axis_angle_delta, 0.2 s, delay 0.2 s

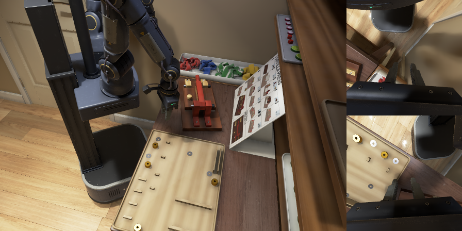R 200 -384 881, -6 3 -100, 2 100 2, 32. L 319 152 939, 0 -1 -100, 3 100 -1, 30. Base. Camera -89 -1067 1601, 31 65 -70, 92 -40 3

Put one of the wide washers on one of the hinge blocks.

right position: -4.5 -2.5 -7.6; rotation: -0.33 -0.76 0.57 4.4
left position: -0.4 2.6 -0.1; rotation: 0.40 0.07 0.91 1.8
base: 0.0 0.0 0.0
